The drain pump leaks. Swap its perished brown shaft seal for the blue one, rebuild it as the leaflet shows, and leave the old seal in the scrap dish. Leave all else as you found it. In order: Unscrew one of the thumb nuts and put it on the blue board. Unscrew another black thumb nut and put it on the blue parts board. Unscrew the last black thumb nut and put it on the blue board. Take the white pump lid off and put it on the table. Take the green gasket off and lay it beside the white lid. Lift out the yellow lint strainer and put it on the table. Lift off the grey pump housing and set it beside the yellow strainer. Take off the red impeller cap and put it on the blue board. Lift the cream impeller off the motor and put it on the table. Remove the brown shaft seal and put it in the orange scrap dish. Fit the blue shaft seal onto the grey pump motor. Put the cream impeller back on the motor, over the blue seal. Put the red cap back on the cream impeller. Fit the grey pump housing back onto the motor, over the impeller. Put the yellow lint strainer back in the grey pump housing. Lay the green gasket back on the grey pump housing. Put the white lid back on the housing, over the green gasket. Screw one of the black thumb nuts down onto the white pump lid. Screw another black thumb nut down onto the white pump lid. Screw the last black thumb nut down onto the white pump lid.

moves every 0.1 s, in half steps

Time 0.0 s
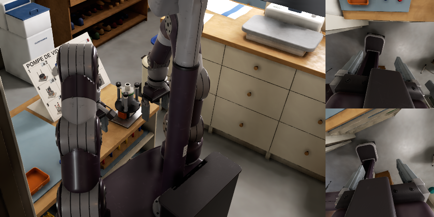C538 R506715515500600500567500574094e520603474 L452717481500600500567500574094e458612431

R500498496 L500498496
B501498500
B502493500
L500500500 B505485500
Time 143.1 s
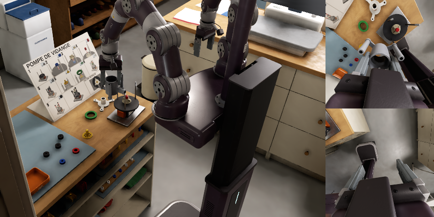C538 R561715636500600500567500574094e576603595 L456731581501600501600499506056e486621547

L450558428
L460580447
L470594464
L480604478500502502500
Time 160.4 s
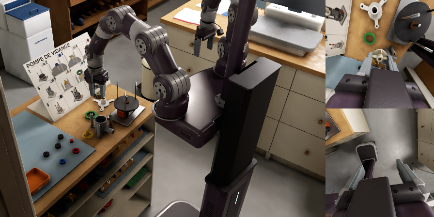C538 R561715636500600500567500574094e576603594 L441752588501600500594499466042e471641555

L409556449500488504500
L415568454500490504500
L426580461502490502500
L447592470502488502500
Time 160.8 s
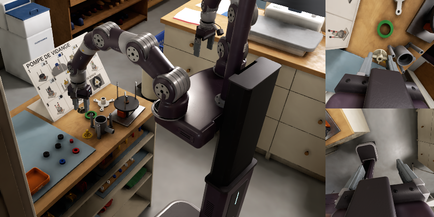C538 R561715636500600500567500574094e576603594 L421768578502600500597499475042e459656551

L470598478500490502500
L487586486500494504500
L497566494
L500540498
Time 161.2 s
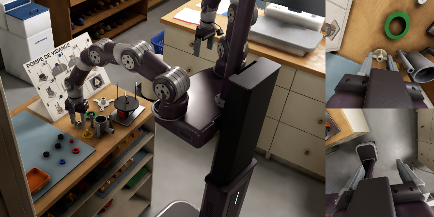C538 R561715636500600500567500574094e576603594 L418785575501600500598499478042e455673550

L502522500502498502514
L502508500
L502502498500500500500
hold
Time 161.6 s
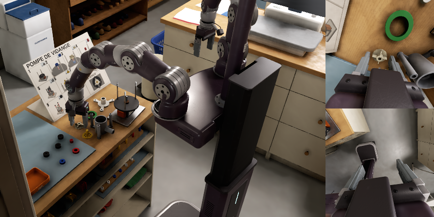C538 R561715636500600500567500574094e576603594 L418787575500600500598500479056e455676550

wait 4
L504498500
hold
hold
hold
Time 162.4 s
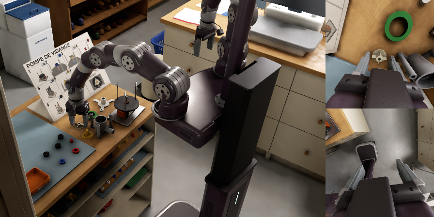C538 R561715636500600500567500574094e576603594 L419787575500600500598500479056e455676551

L500468500
L498436502
L502412502
L512404503
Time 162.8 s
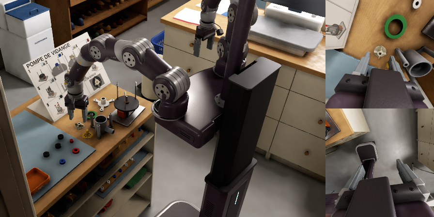C538 R561715636500600500567500574094e576603594 L418776576500600500598500479056e456666550

L535408514500496498500
L559420527500492498482
L578432535498488498500
L588438540498486500500
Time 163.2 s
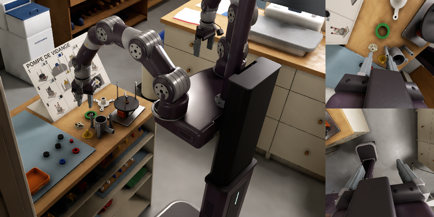C538 R561715636500600500567500574094e576603594 L429759581500600500599500484038e464649552

L595442545500484498500
L597442547500484498500
L599446546500484498500
L602452544500484498500
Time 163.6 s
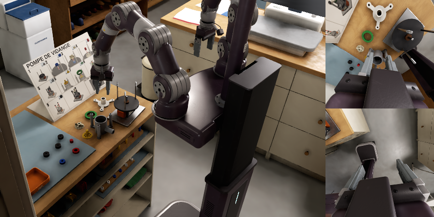C538 R562715636500600500567500574094e576603594 L449748591499600500600501496038e478637556

L604460542500486498500
L600470538498486498500
L581486529498488498500
L560500523500492498500
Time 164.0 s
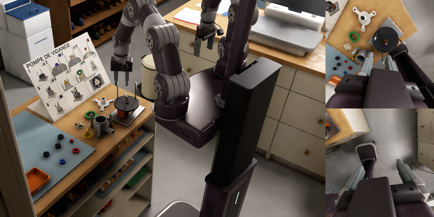C538 R562715636500600500567500574094e576603594 L469742599499600500600501506038e490631560

L535506512
L514506504
hold
hold
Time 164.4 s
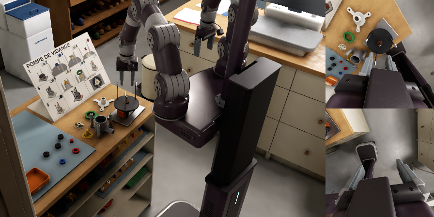C538 R562715636500600500567500574094e576603594 L473743601500600500600501507038e492632561

hold
hold
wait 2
L500500496
hold
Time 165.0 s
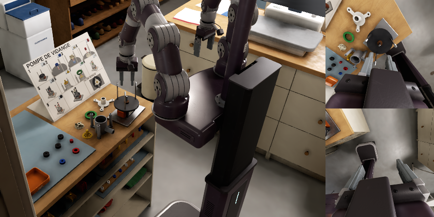C538 R562715636500600500567500574094e576603594 L473743601500600500600500507038e492632561

hold
hold
L498512498500498500500
L494526499
L494550499
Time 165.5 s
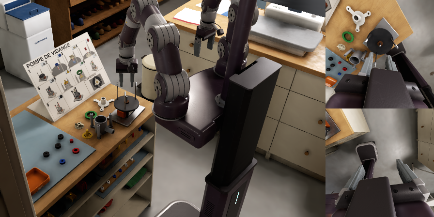C538 R562715636500600500567500574094e576603594 L473745601500600500600500508038e491634563

L498568502
L500582500
L500584496502500500500
Re500502500 L501572494e485552524
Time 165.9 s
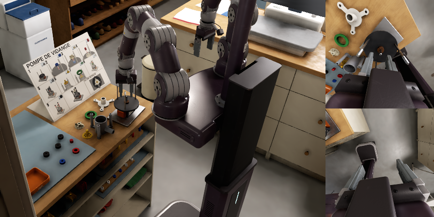C538 R561715636500600500567500574094e576603594 L472762601500600499600500508038e488646568

L500554496
L500532498
L502516498
L502506496
